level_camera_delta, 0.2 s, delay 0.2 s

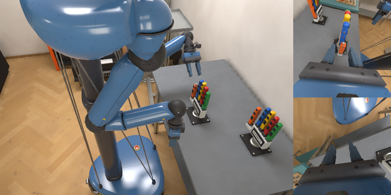R 125 844 542, 0 100 0, 4 0 100, 42. L 282 758 927, 18 57 -80, -98 0 -22, 42. Base. Camera 1770, 1 72 70, 100 -1 0

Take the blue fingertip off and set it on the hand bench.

R500500500 L504492479 B500500500
